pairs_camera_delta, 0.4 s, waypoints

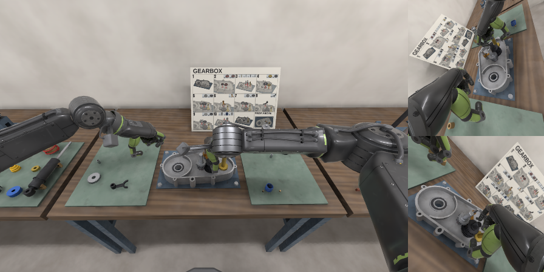R 26 90 572, 2 74 67, -15 -66 74, 30, tips 15 16 107, 16 78 107, 6 43 74, -10 40 66, -21 39 59. L -186 52 561, 0 73 68, -81 40 -43, 28, tips 16 -17 107, 16 -76 107, 6 -44 74, -10 -41 66, -22 -39 60. Base. Head 0 43. Camera 542, 0 -73 -68

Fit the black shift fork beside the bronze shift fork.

R: position x=+0 y=-9 z=-9 rotation rx=+0.0 ry=+0.0 rz=+0.0 grip=+1 thumb thumb_x=+0 thumb_y=+0 thumb_z=+0 index index_x=+0 index_y=+0 index_z=+0 middle middle_x=+0 middle_y=+0 middle_z=+0 ring ring_x=+0 ring_y=+0 ring_z=+0 little little_x=+0 little_y=+0 little_z=+0 | L: position x=-5 y=+1 z=-1 rotation rx=+0.0 ry=-2.0 rz=-1.9 grip=-2 thumb thumb_x=+0 thumb_y=-2 thumb_z=-1 index index_x=+0 index_y=+2 index_z=-1 middle middle_x=+0 middle_y=+0 middle_z=-1 ring ring_x=+0 ring_y=+0 ring_z=+0 little little_x=+1 little_y=+0 little_z=-1 | base forward=+0 left=+0 turn_left=+0.0 | head pan=+0.1 tilt=+0.0
